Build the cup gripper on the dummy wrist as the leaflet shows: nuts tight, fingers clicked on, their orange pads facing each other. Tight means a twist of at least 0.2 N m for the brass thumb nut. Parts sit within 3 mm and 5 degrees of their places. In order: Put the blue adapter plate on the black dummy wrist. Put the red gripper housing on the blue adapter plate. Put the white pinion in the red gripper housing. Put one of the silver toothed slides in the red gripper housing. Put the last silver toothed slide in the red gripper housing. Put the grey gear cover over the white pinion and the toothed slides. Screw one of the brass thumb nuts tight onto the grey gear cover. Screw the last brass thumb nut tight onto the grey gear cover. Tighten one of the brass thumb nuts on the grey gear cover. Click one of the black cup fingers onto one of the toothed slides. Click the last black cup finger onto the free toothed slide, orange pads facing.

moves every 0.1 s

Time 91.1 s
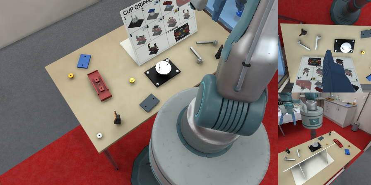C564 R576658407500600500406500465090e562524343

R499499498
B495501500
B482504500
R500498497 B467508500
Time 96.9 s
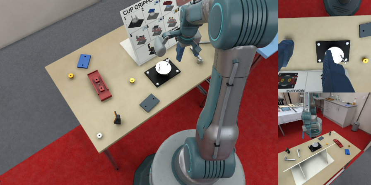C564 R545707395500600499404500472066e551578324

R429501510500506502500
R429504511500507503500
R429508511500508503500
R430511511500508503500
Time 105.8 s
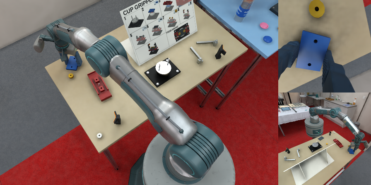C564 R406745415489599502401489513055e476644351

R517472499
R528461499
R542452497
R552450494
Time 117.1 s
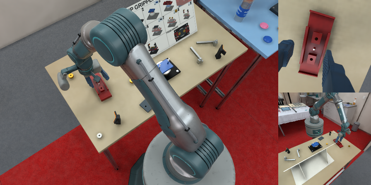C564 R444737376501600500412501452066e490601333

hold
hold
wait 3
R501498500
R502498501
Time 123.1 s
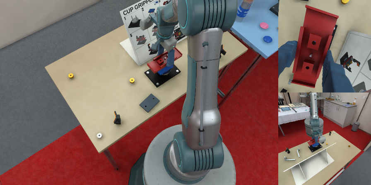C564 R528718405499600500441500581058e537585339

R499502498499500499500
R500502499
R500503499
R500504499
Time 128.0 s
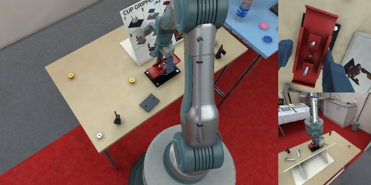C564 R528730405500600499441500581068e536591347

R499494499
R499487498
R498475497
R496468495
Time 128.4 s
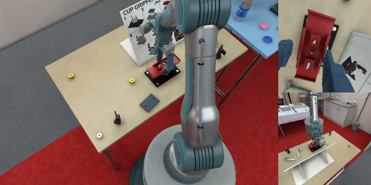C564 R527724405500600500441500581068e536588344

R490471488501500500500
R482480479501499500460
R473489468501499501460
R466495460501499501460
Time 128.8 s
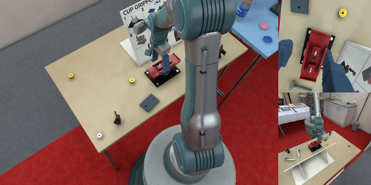C564 R521717398499600501441499581068e534582334

R461498451501499502500
R458499447502498502472
R457499446502498502500
R457499447502497503500
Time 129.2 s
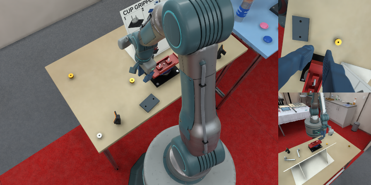C564 R502717375498600505439495579026e528576322

R458499450502497503500
R459498452503497503500
R460499452503497504500
R460500451502497504500
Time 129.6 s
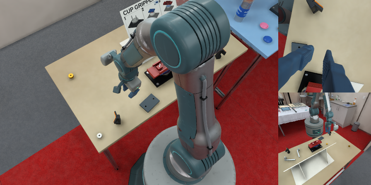C564 R486717356494599510436489576026e523573311

R460501450502497504500
R459501450502497503500
R459501449501498503500
R459501450501498503500
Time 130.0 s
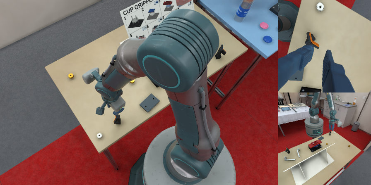C564 R472717339491599513434484573026e517572302

R462512453
R467524458500498502500
R474535466500499502500
R479538473500499502500
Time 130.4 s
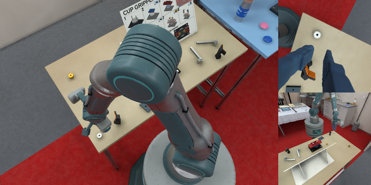C564 R457727322488598514433482572026e504576298

R485536480
R490530487
R495518493
R499507497499500500500
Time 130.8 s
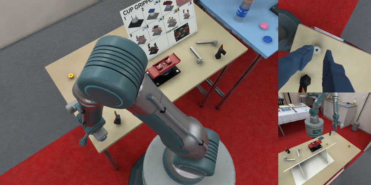C564 R453738317488598514433482572026e490584299

hold
hold
hold
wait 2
R502499500
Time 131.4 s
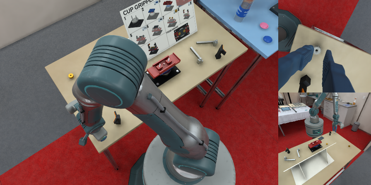C564 R453738317488598513433482572026e490584299

hold
R502499500
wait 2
R502500499
R502501499
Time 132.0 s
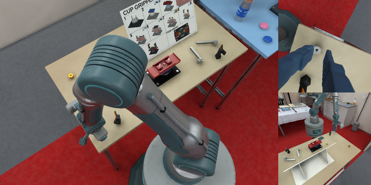C564 R453738317488598513433482572026e490584299

hold
hold
hold
hold
Re503501500
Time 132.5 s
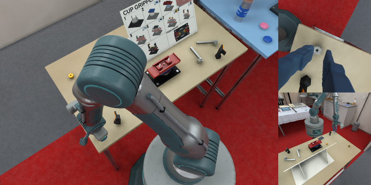C564 R453738317488598513433482572026e490585299

R501498500e506502499
Re510504497
Re513505496
Re515507495
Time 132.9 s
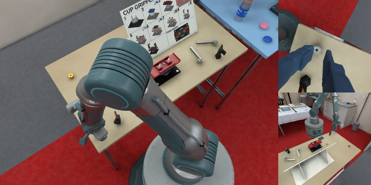C564 R453738317488598513433482572026e493586298

Re517508495
Re519509494
Re520511494
Re521512493
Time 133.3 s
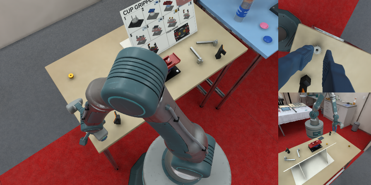C564 R453738317488598513433482572026e501589295

Re521512493
R501499499e520513494
Re518513494
Re516512495
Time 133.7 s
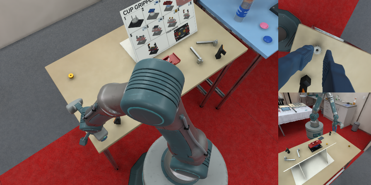C564 R453738317488598513433482572026e509594293

Re514511496
Re511510497
R501500500e508508498
Re505506499
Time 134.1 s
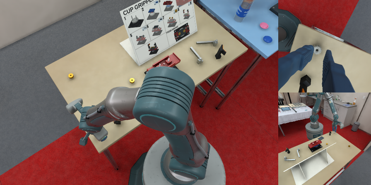C564 R453738317488598513433482572026e514598291

hold
hold
hold
hold
R502500498
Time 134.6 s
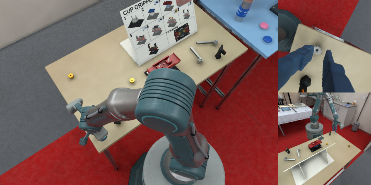C564 R453738317488598513433482572026e515599291

R503501497500499501500
R502503498
R502505499501500501500
R501509499
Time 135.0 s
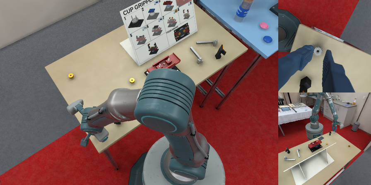C564 R453740317487598513432481571026e514599291

R501511499
R501510500
R501507500
R501504500
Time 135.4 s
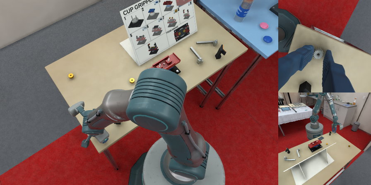C564 R453744317487598514433481571026e511600292

R501503499
hold
R501500499500500500490
R502500498
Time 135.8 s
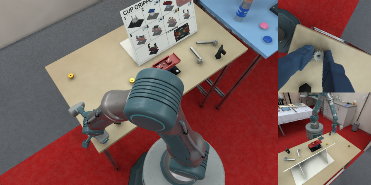C564 R453745317487598514433481571026e509601292

R503500498
hold
hold
R501499499500500500495
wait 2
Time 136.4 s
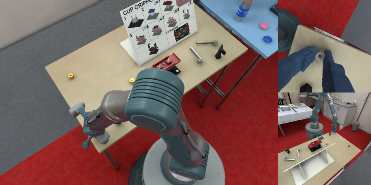C564 R454745316487598514433481571020e510601292

R502493499
R502486500
R504473505
R506462512
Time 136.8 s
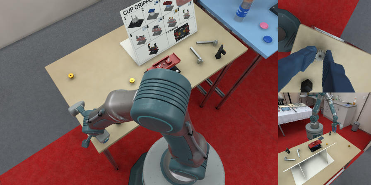C564 R454740317487598514433481571020e515599291

R513455525
R521453537500501500500
R529454546500502500500
R534457550
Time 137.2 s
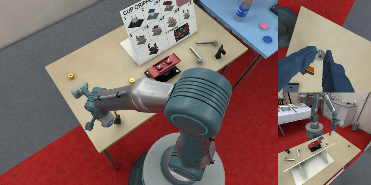C564 R461722330486598513433481572020e532595288

R537469551501502499500
R537482552501503499500
R539493552501503499500
R541498552502503499500
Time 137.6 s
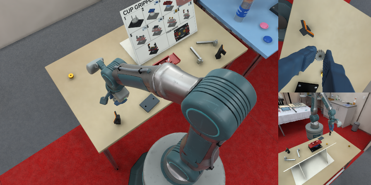C564 R475714350486598513435481574020e539594288

R543500551502503499500
R543501550501504499500
R546501548
R549499546501503498500
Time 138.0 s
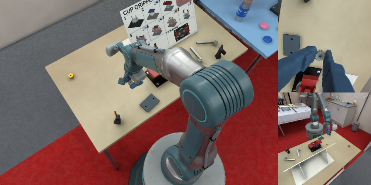C564 R492714370487598513438481576020e538595294

R552498545501503498500
R553498544501503499500
R552500543501502499500
R549500540501502499500
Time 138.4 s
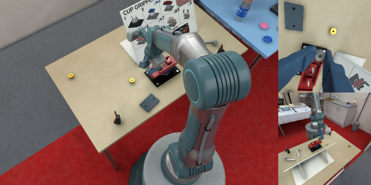C564 R513713388487598514441481578020e540596302

R543500534501502498500
R536501528
R527504521501501499500
R519510515
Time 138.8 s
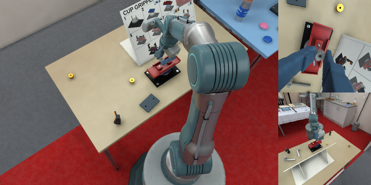C564 R527714400488598515442481579020e543598311

R511517508
R506521503
R502518499
R501511498
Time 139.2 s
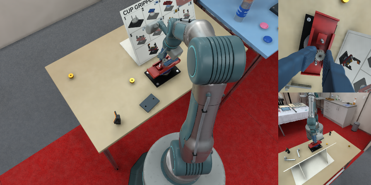C564 R530721402488598515442481579020e543600317

R500504498
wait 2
R500499499
hold
R499499499
hold
